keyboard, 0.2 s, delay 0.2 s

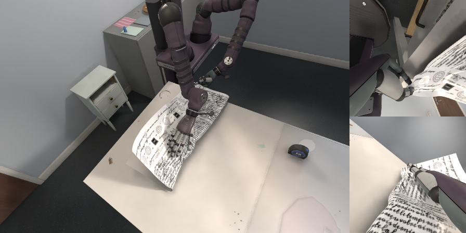R -45 810 399, -16 95 -27, -48 -32 -82, 32, tips 61 118 83, 27 159 110, 4 171 116, -18 161 111, -41 137 96. L 32 817 815, -92 -12 -38, 18 -98 -12, 0, tips 12 -34 140, 16 -42 141, 7 -38 65, -9 -36 58, -23 -35 52. Camera 1754, -11 81 57, 99 13 0

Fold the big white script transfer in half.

R> d22 f6 w26 x1
